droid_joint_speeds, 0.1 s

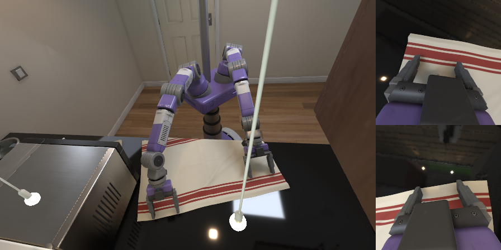R joints 41 59 -23 46 35 35 -46, 519 -687 19, 49 -24 -84, -44 -90 0, 88. L joints -44 90 -28 46 1 13 16, 643 -263 20, 64 -33 -69, -46 -89 0, 90. Torso joints 287. Camera 865 -706 754, -64 35 -68, 58 81 -13

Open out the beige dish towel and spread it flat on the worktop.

[-0.23, -0.55, 0.04, 0.84, 0.01, -0.38, -0.11, 0.06, -0.19, -0.46, 0.03, 0.65, -0.02, -0.17, -0.04, 0.04, 0.000]
